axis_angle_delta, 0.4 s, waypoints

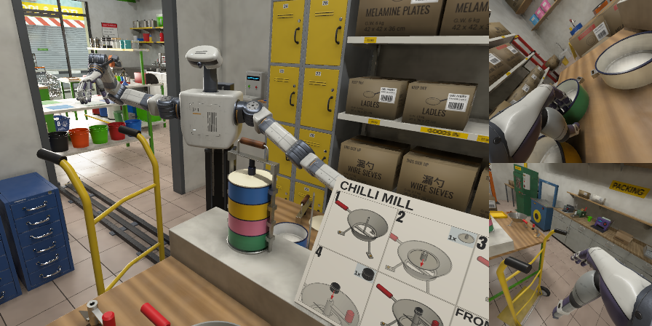R 385 -384 420, 20 36 -91, 98 -4 20, 96, tips 15 -12 123, 21 106 124, 4 106 125, -13 107 122, -28 104 102. L 584 804 31, 7 26 -96, -25 -93 -27, 27, tips 15 -26 124, 21 -67 126, 4 -68 125, -12 -69 122, -28 -70 109. Base. Camera 1531 521 638, -92 -21 -34, -23 97 2

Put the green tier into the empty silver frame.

right index: 0.0 0.0 0.0; middle: 0.0 0.0 0.0; ring: 0.0 0.0 0.0
left position: 0.0 0.0 0.0; gripper: 1.1; thumb: 0.0 -0.7 0.0; index: 0.0 1.1 0.0; middle: 0.0 0.8 0.0; ring: 0.0 0.8 0.0; little: 0.0 0.8 0.0
base: 0.0 0.0 0.0
